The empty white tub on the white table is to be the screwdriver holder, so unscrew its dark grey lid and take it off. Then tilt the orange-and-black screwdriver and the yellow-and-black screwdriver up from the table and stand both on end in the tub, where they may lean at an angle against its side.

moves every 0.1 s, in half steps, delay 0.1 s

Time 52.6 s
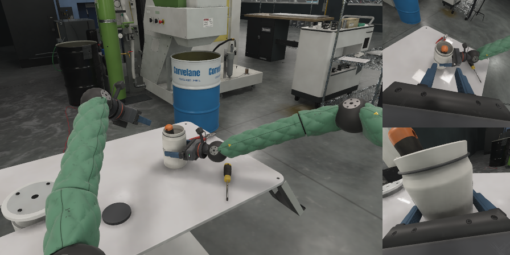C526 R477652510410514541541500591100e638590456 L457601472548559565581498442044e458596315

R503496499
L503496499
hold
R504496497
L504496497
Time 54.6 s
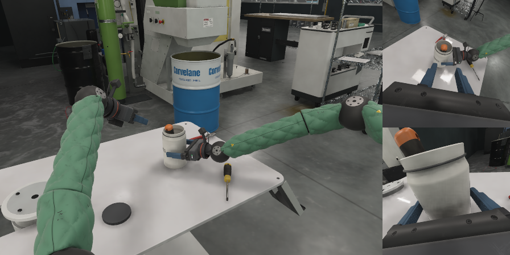C526 R481651509410514541541500591110e644586458 L456599470548559565581498442044e457595312

R556484475
R555484472
R542486479e518496505
Re500506500
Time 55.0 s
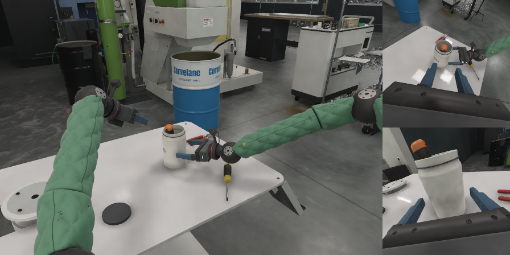C526 R491649504410514541541500591110e652582460 L456599470548559565581498442044e457595312

hold
hold
R503496499
hold
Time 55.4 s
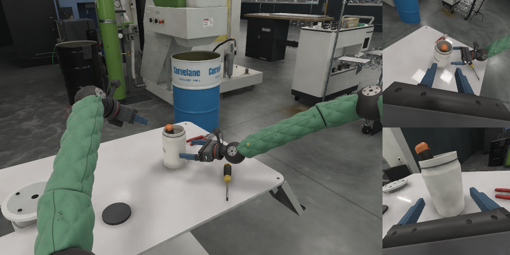C526 R493649503410514541541500591110e654580460 L455599470548559565581497442044e457595312

R505494498
R505494498
R505494498
hold
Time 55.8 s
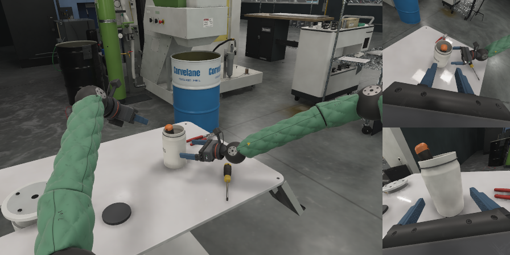C526 R494649503410514541541500591110e654580460 L456599470548559565581498442044e457595312

hold
R508496497497502494460
R514496494493504487460
R522494491488506480460
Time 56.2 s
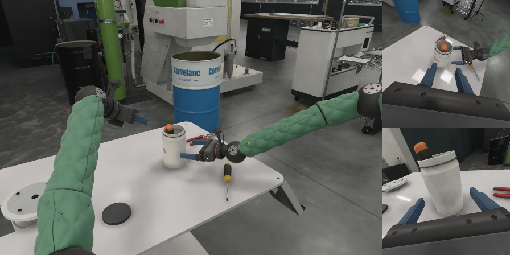C526 R495649503411518541542500591108e654578460 L456599470548559565581497442044e457595312

R531498492483508473464e465420477
R533496492482508470500e455412470
R531500492480508469500e448410462
R533502492481508468500e432410453
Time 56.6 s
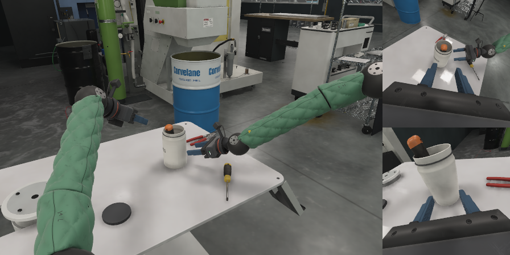C526 R501649501419541542547503588061e648554453 L456599469548559565581498442044e457595312

R534502495483508468500e427414446
R529500497486508475500e441444458
R522498496488506480500e462480478
R520498497489506483500e472496488
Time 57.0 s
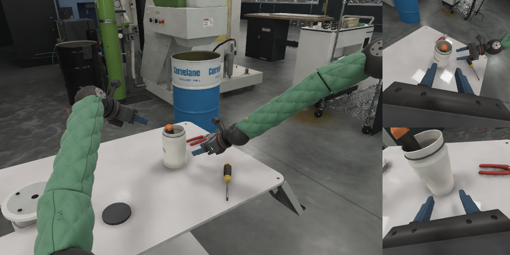C526 R506649501429558541552502586061e642541446 L455599470549559565581497442044e457595313

R518498496489504486500e472498490
R519500494489504486500e468496488
R521500490490504484500e466496487
R521502490490504484500e464496486
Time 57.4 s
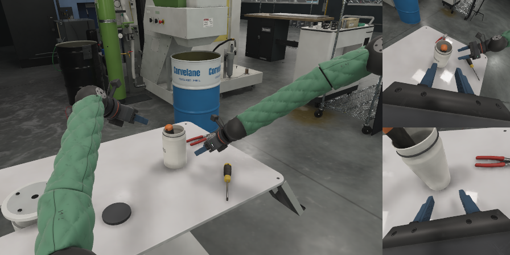C526 R509649500438568538555503584061e643538445 L456599470548559565581498442044e457595312

R520500492490506481500e467502490
R524500492487506477500e490528511
R531504489483508471500e518562534
R535506489480508469500e524580544
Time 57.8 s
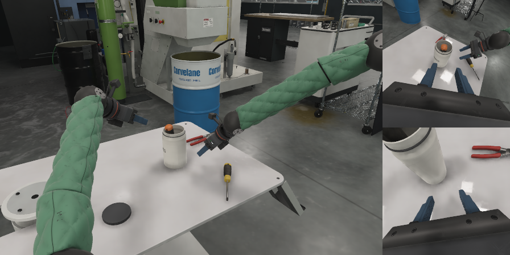C526 R513649499450580535558501581061e641534443 L455599469548559565581497442044e457595312

R536504492478510473500e516580540
R530502491477514479500e508576533
R526500489479520484500e501572528 L502496496
R526500489477524488500e501570525
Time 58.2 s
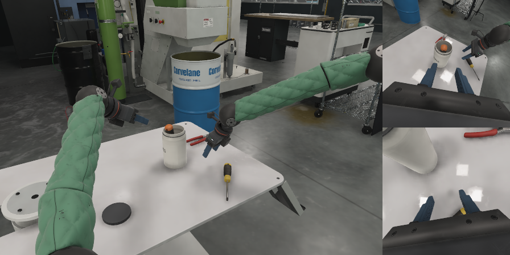C526 R519651497468592524565502576061e648545450 L456599470548559565581498442044e457595313

R527498491476524490500e501570523
R528500494475524492500e500570522
R529504492476524490500e493566517
R526504493478524491500
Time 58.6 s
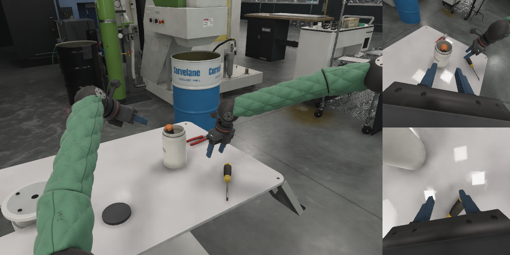C526 R524651496479597513578509562061e652555454 L455599469548559565581498442044e457595312

R524502492478524491500
R523500490476524490500
R523502490476524490500
R522500491476526490500
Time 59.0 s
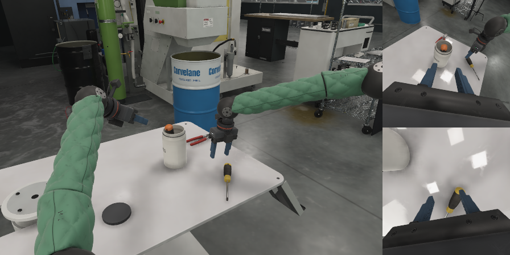C526 R529652494488599499588512545061e652560456 L455599470548559565581498442044e457595312

R524502492476526490500 L504496500
R523504494475524492500e474536502
R522504493475524492500
R519502494476524490500
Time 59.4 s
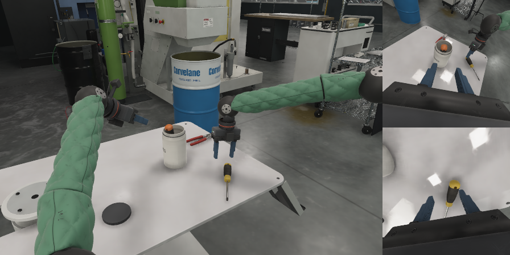C526 R534654493493598481597511523061e652564457 L456599470548559565581498442044e457595312

R517504493476524490500
R517504493476524490500
R516506495478524491500
R517508493478524491500e469540500
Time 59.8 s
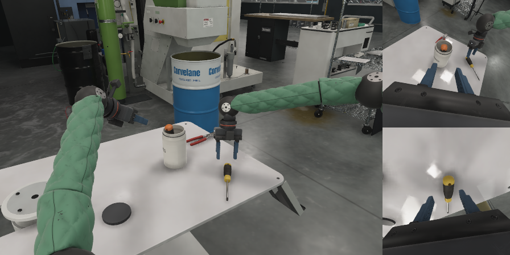C526 R536655492496594467600507507061e651569458 L455599470548559565581497442044e457595312

R517508493478524491500e470544500
R512502495481518493500e475550501
R509502496487512495500e477550501
hold
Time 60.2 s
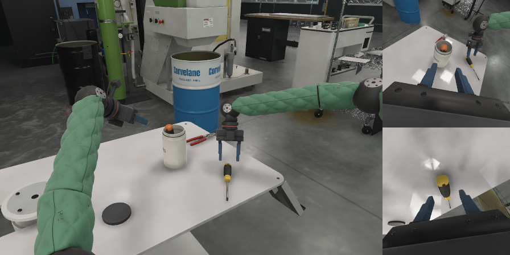C526 R539657491496589454600500491061e651573458 L456599470548559565581498442044e457595312

R504498500498502499500
hold
hold
hold
hold
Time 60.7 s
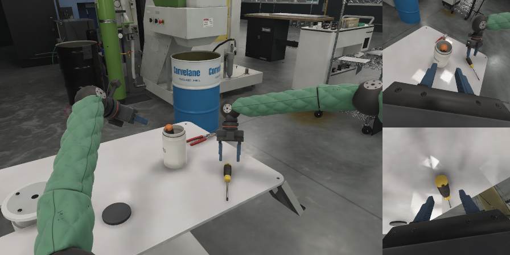C526 R539657491496588453599499489061e651575459 L456599470548559565581498442044e457595312

R503498499
R503500499
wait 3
R500506500
R497516501
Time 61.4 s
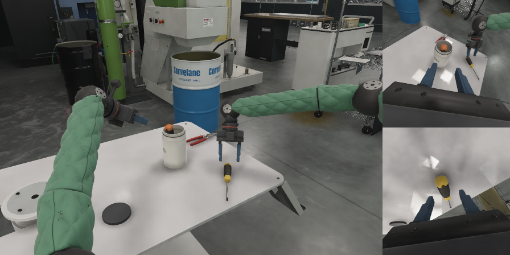C526 R539657491496588453599499489061e651576459 L456599470548559565581498442044e457595312

R497524501
R497522501
R500520500
R501520498e470532493
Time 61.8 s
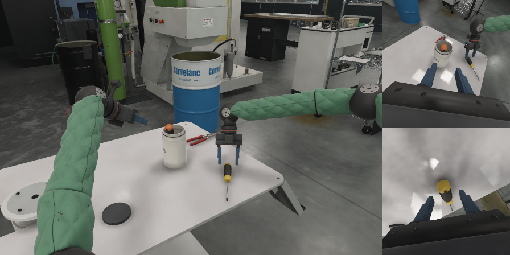C526 R537663491496588453599499490061e649580459 L456599470548559565581497442044e457595312

R504524497e470530493
R503524499
hold
R503504499
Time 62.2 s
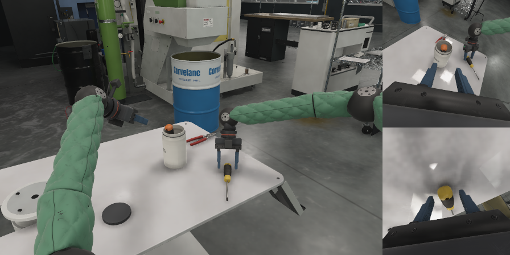C526 R537667491496588453599499489061e648581459 L456599470548559565581498442044e457595312

hold
hold
R504496502500500500460
R505498503500500500460
R504498502500500500460
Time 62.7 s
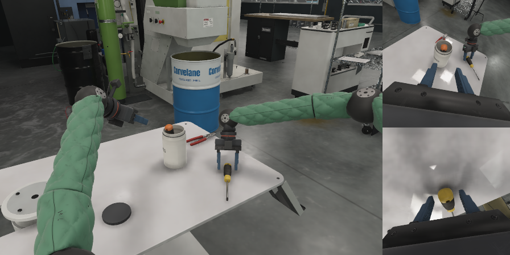C526 R537668491496588453599499490061e648582459 L456599470548559565581498442044e457595312

R504498502502502501460
R503496499502500501467
R503496499500500500500
hold
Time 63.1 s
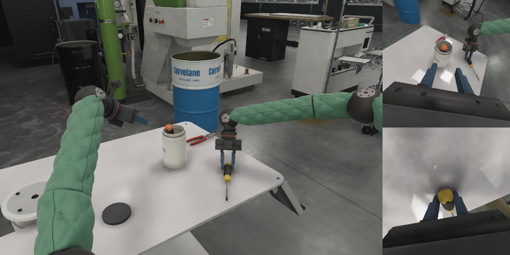C526 R537668492495588453599499489032e648582459 L456599470548559565581498442044e457595312

hold
hold
R505480498503498504500
R503462499504496505500
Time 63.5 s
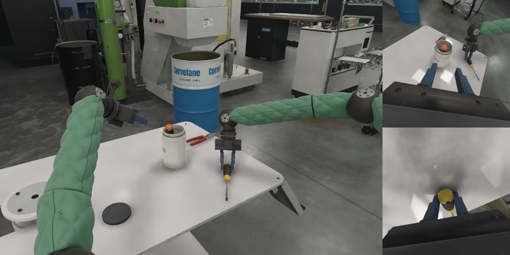C526 R537668492496588453599499489032e648582459 L456599470548559565581497442044e457595312

R500438500509494505500e488476492
R498428499512492506500e488470494
R498424504517490511500e498464495
R501434507520488513500
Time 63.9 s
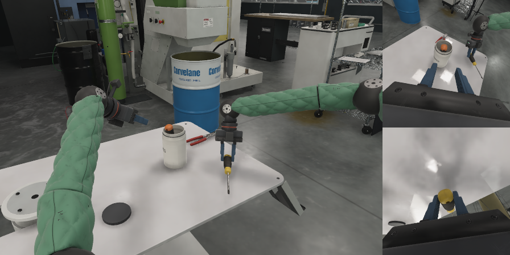C526 R537656492493591460600505495032e651574459 L456599470548559565581497442044e457595312

R500438509522486514500
R498436508522486514500
R495438506522486514500e498474495
R491436509522486514500e495472493
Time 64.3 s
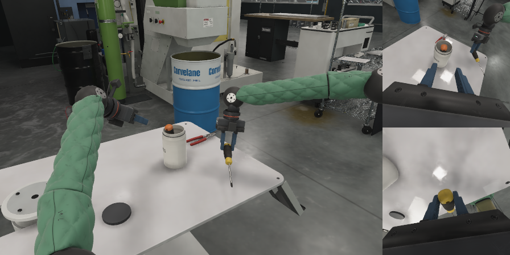C526 R536643494487596474599515506032e658565458 L456599470548559565581498442044e457595312

R491438509522486514500e497478494
R492442507522486514500e500484496
R492442507522486514500e498482495
R491442509522486514500e497488496
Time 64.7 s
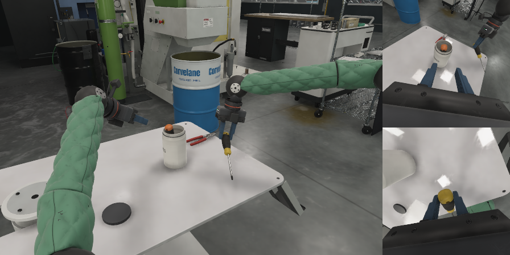C526 R533631496480597489596522519032e662556457 L456599470548559565581498442044e457595312

R491442509523486512500e497490496
R488446510523486512500e493492496
R485444508522486514500e493492496
R484446510524486515500e495494497
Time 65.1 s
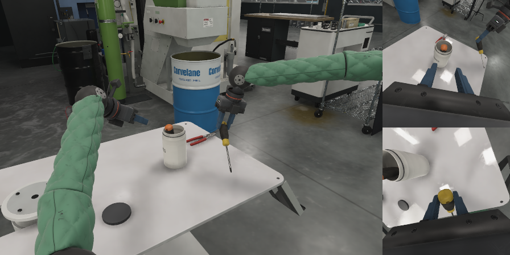C526 R530620498471596502591526533032e666549455 L456599470548559565581498442044e457595312

R486444511524486515500e496496498
R486446511522486514500e494498499
R484438514522484514500e490496497
R480434517522486514500
